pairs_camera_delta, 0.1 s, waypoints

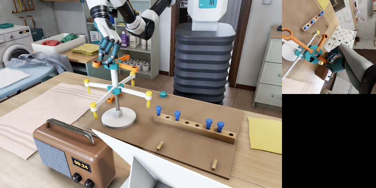R -131 -117 742, -36 90 24, 82 43 -39, 3, tips 14 37 124, 24 55 125, 6 55 125, -10 43 56, -22 42 51. Base. Camera 553, -4 -87 -49

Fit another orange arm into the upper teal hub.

position x=-1 y=+5 z=+0 rotation rx=+5.3 ry=+1.2 rz=-2.7 grip=-3 thumb thumb_x=+2 thumb_y=+11 thumb_z=-4 index index_x=-1 index_y=-5 index_z=-2 middle middle_x=-1 middle_y=-6 middle_z=-3 ring ring_x=+0 ring_y=+0 ring_z=+0 little little_x=+1 little_y=+0 little_z=+1 | base forward=+0 left=+0 turn_left=+0.0
